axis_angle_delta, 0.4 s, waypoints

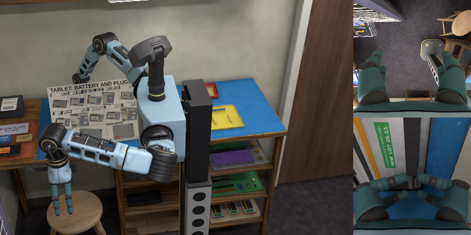R 382 -564 858, 5 0 -100, -2 100 0, 14, tips 19 -15 109, 19 15 109, -19 15 109, -19 -15 109. L 387 409 1238, 0 0 -100, 0 -100 0, 112, tips 19 66 131, 19 -66 131, -19 -66 131, -19 66 131. Base. Camera 207 1409 2227, -13 -80 -59, -99 16 1

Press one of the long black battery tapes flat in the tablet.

right position: 0.0 0.0 -0.3; gripper: 1.4; thumb: 0.0 0.0 0.1; index: 0.0 0.0 0.0; middle: 0.0 0.1 0.0; ring: 0.0 0.0 0.0
left position: 0.0 0.0 0.0
base: 0.0 0.0 0.0
